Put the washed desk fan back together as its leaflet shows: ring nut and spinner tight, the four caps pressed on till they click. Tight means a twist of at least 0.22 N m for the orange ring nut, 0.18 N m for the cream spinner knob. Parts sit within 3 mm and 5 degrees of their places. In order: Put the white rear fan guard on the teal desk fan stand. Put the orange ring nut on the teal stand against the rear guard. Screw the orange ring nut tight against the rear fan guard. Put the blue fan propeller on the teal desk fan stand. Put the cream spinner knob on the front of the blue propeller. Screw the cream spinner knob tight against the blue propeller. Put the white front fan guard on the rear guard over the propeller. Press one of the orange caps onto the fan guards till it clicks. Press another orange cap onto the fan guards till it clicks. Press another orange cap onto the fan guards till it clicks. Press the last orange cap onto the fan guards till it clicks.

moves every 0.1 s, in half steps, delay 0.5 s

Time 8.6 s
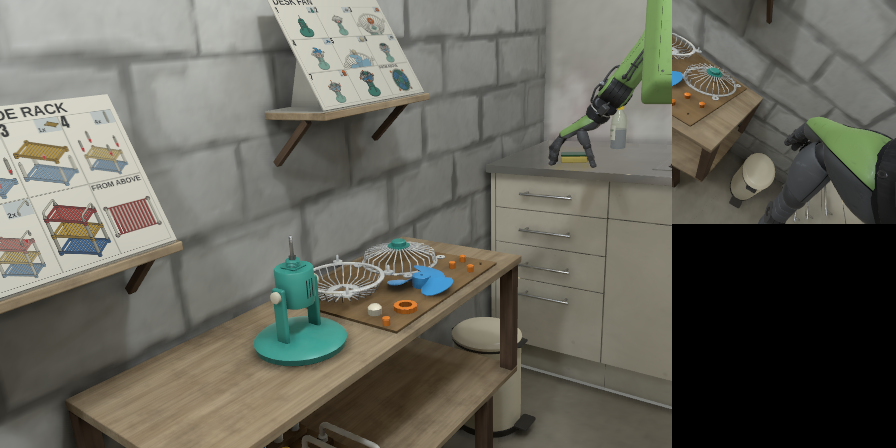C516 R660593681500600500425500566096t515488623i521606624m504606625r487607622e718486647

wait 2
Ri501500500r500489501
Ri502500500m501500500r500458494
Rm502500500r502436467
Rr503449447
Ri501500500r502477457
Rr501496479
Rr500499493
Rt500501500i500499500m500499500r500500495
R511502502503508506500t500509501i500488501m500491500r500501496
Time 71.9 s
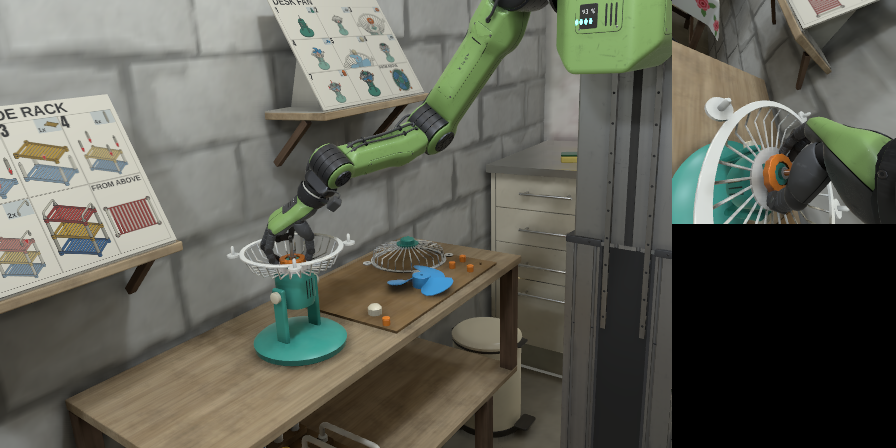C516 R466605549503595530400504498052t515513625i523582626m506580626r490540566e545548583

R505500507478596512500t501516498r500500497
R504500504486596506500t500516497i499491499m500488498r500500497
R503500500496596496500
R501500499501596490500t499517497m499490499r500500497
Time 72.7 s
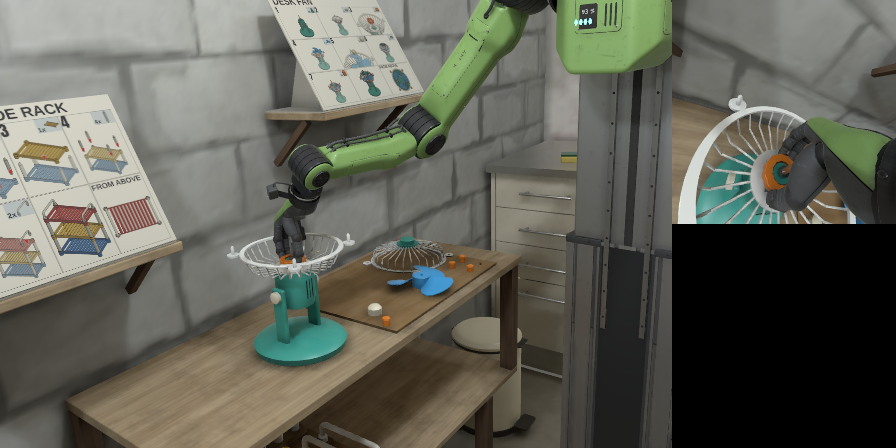C516 R466605550501600492462508592049t516514624i524578625m507578624r490541561e539548572

R504500493512556517500t498518497r500501498
R503500494505520507500
hold
hold
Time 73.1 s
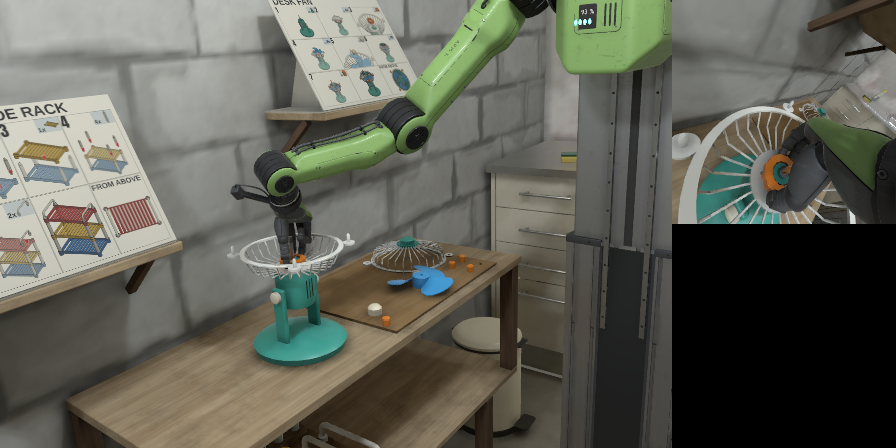C516 R466605550496600497531505595049t516514624i524578625m506578625r490541558e529542556

R503500497500502500500t499509499i500496499m500495499
R501498496500500500500t501500500i500501500m500499500
R500496497497482497500t500499500i500502500m500502500
R500494500491458492500t500497500i500503500m500503500
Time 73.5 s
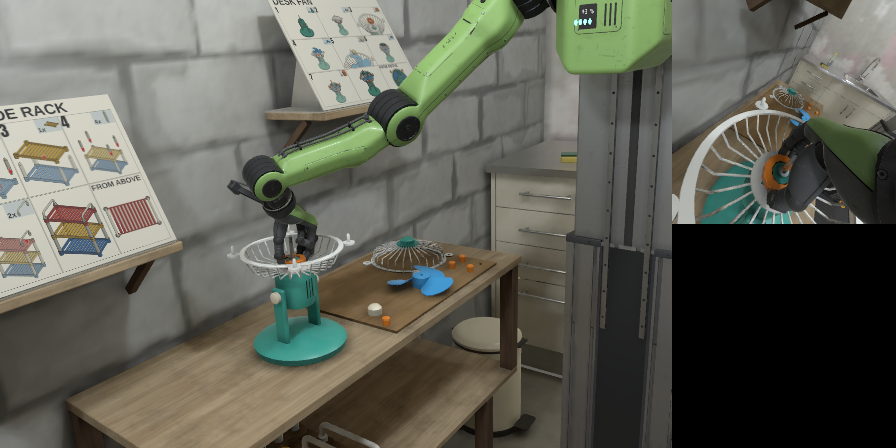C516 R466606549487599506561503579049t516514624i524578625m506578625r490542556e524537548

R497494503488434483500t499496500i500503500m500503500
R493496505486416479500t499492500i500507500m500507500r500499503
R493500505490408485500i499506500m500507500r500499505
R497502503494408497500r500498508
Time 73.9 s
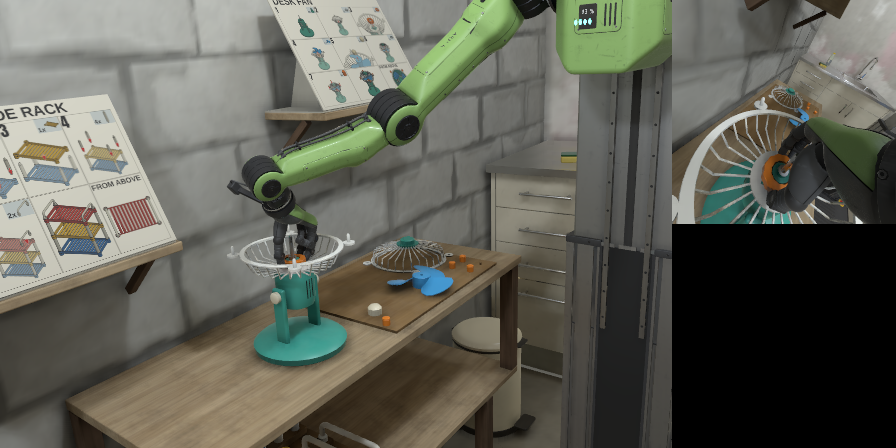C516 R466605549488599506561503579051t516514624i525580625m506579625r490542556e523536547

R503502500496408507500
R503500497499408510500r500499505
R498498496506408500500
R497500494515408490500
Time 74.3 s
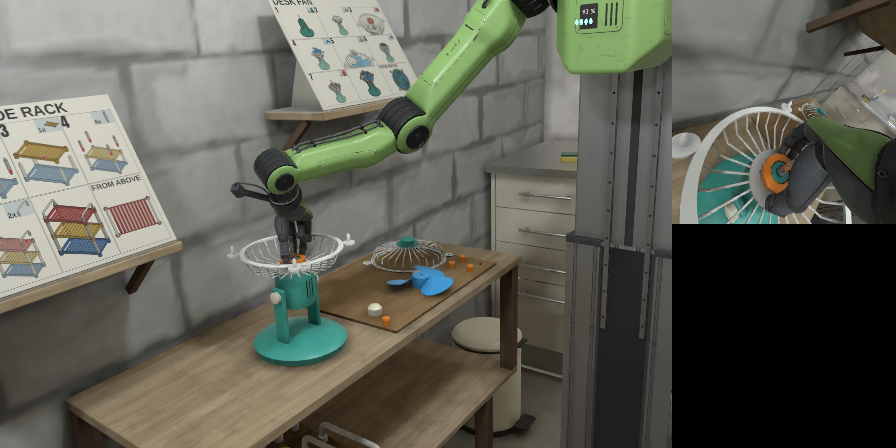C516 R466604549500600494515506599062t515508624i525586625m506585625r490542557e528542555

R495502490522408485500
R498504490528408485500
R500502492529408489500
R504502493528414493500
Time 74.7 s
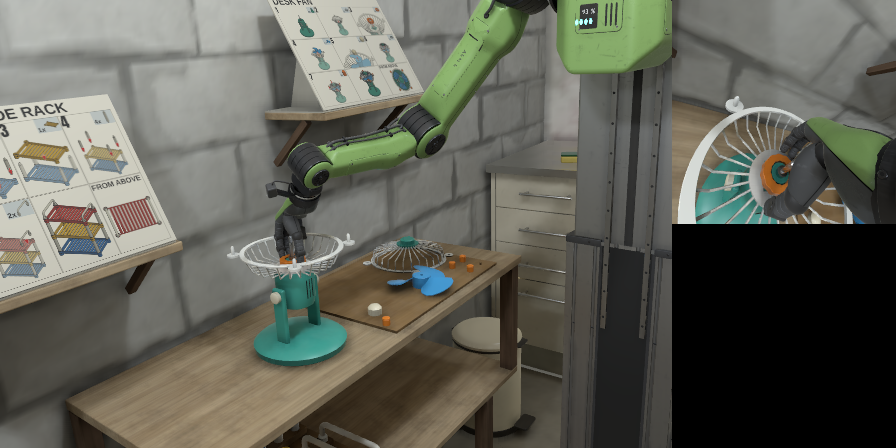C516 R466604549502600493449507586068t515505624i524588625m506588625r490540565e539548572

R504500496520446496500
R501500499507480498500
hold
R500502497
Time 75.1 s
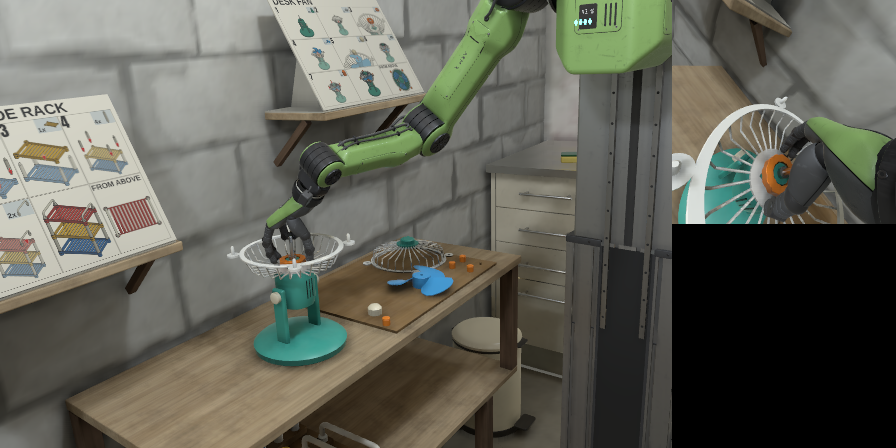C516 R466605549510598515407504536068t515505624i524588625m506588625r490540566e542548579

hold
hold
R501502501t500509500i500491500m501492500
R500506500497502500500t500513500i500487500m501488500
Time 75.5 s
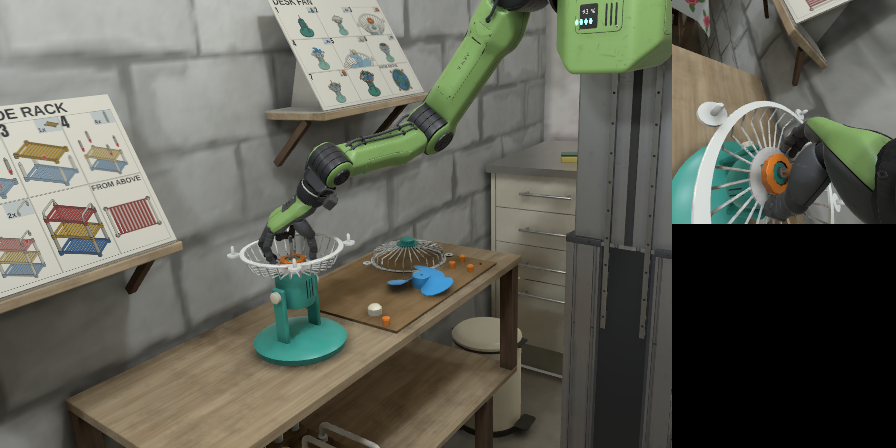C516 R466605549505596529400504504068t515505624i524588625m506588625r490540566e545548582

R499504501493516502500t500513500i500488500m500488500
R500502503487536502500t500503500i500498500m500499500
R500502506477564504500t501508499i500497500m500498499r500501498
R502502507472584510500t501515498i499494499m500494498r500500497
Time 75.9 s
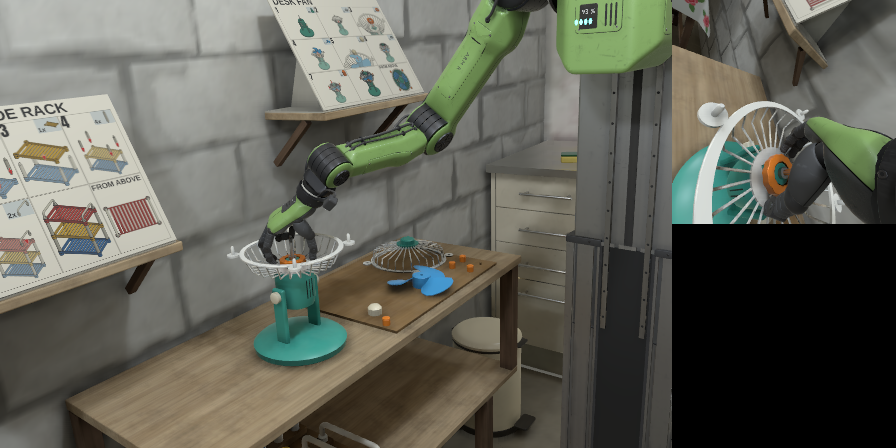C516 R466605549505596528400504504068t515505624i524588625m506588625r490540566e545548582

R503500508471594514500t502516498i499492499m499492498
R503500508474596514500t502516498i499489499m499490499r500500497
R505500507482596508500r500500497
R503500503490596502500
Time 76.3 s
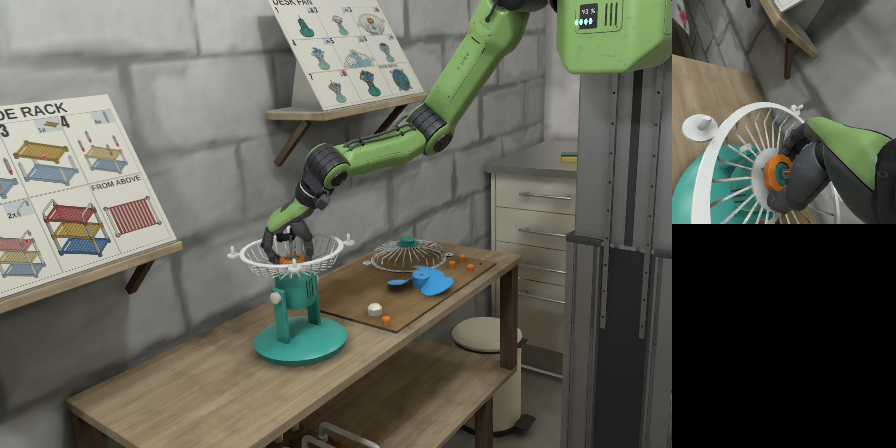C516 R466605549507597522401504516050t515514624i524579625m507580626r490540566e544548581

R503502500497596494500t499517497r500500497
R501502499503596491500
R504500496506596500500
R505502494509594508500t499518497i499492499r500501498
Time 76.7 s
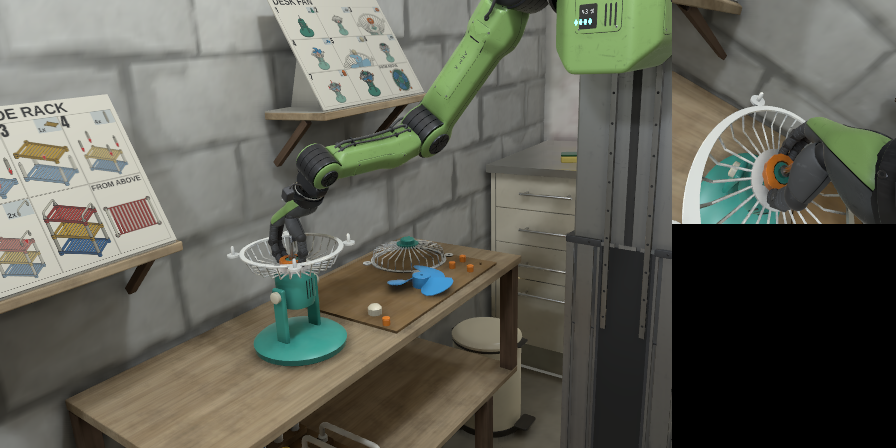C516 R466605549503600495437506578048t516515624i524579625m506579625r490540562e542548576

R505502494512588514500
R505502491513582512500
R505502491510560510500m500492498r500501499
R505500494506528505500
